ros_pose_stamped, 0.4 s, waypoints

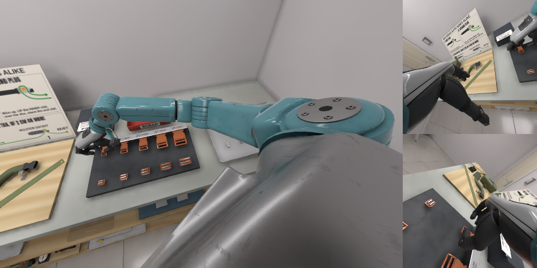R 577 -19 62, 9 2 -100, 54 84 7, 18, tips 17 24 106, 17 70 108, 7 44 74. L 462 226 227, 0 0 -100, -100 0 0, 96, tips 15 12 123, 21 -106 124, 4 -106 125. Base. Head -49 52. Camera 111 -57 527, 41 -47 -78, -75 -66 0
right_pose: {position: {x: 0.5773, y: -0.0188, z: 0.0617}, orientation: {x: 0.284, y: 0.958, z: 0.021, w: 0.043}}
right_gripper: {position: 0.0178}
right_thumb: {thumb_x: 0.0171, thumb_y: 0.0239, thumb_z: 0.1064}
right_index: {index_x: 0.0169, index_y: 0.0697, index_z: 0.1078}
right_middle: {middle_x: 0.0066, middle_y: 0.0437, middle_z: 0.0736}
left_pose: {position: {x: 0.4624, y: 0.2265, z: 0.2268}, orientation: {x: 0.707, y: -0.707, z: 0.000, w: 0.000}}
left_gripper: {position: 0.0960}
left_thumb: {thumb_x: 0.0152, thumb_y: 0.0120, thumb_z: 0.1231}
left_index: {index_x: 0.0212, index_y: -0.1057, index_z: 0.1242}
left_middle: {middle_x: 0.0041, middle_y: -0.1062, middle_z: 0.1253}
base: {forward: 0.0000, left: 0.0000, turn_left: 0.000}
head: {pan: -0.850, tilt: 0.899}

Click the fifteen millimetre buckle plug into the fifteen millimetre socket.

right_pose: {position: {x: 0.5473, y: -0.0243, z: 0.0725}, orientation: {x: 0.283, y: 0.958, z: 0.021, w: 0.041}}
right_gripper: {position: 0.0180}
right_thumb: {thumb_x: 0.0173, thumb_y: 0.0241, thumb_z: 0.1064}
right_index: {index_x: 0.0175, index_y: 0.0702, index_z: 0.1076}
right_middle: {middle_x: 0.0066, middle_y: 0.0437, middle_z: 0.0732}
left_pose: {position: {x: 0.4624, y: 0.2263, z: 0.2268}, orientation: {x: 0.707, y: -0.707, z: 0.000, w: 0.000}}
